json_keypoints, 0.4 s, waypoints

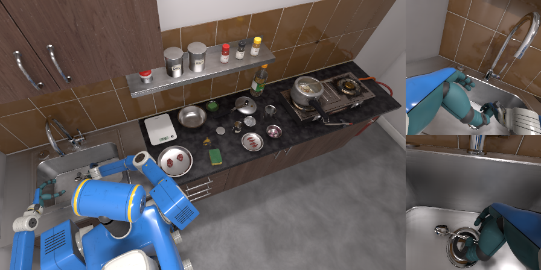R 609 200 686, 3 55 -84, 93 -31 -18, 20, tips 17 22 106, 17 72 108, 6 43 74. L 476 304 909, 37 -81 -45, -91 -42 0, 73, tips 15 -3 124, 21 -90 126, 4 -91 125. Base. Camera -228 -173 2105, 48 -25 -84, -42 -91 3
{"right": {"points": [606.0, 134.1, 786.2, 590.4, 206.3, 689.5, 628.0, 193.7, 682.5], "thumb": [17.0, 22.3, 106.2], "index": [16.6, 71.8, 107.5], "middle": [6.4, 43.5, 74.3]}, "left": {"points": [430.9, 400.7, 963.7, 433.6, 284.1, 909.3, 517.8, 323.0, 909.2], "thumb": [15.0, -2.7, 124.3], "index": [20.7, -90.4, 125.6], "middle": [4.3, -90.6, 125.3]}, "base": [0.0, 0.0, 0.000]}

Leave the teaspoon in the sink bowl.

{"right": {"points": [563.0, 107.0, 923.2, 546.9, 179.2, 826.6, 584.8, 166.7, 819.4], "thumb": [17.0, 22.2, 106.2], "index": [16.4, 72.0, 107.6], "middle": [6.4, 43.5, 73.7]}, "left": {"points": [430.8, 400.7, 963.7, 433.6, 284.2, 909.3, 517.7, 323.1, 909.2], "thumb": [14.8, -2.7, 124.2], "index": [20.7, -90.2, 125.6], "middle": [3.8, -90.9, 125.3]}, "base": [0.1, 0.1, 0.000]}
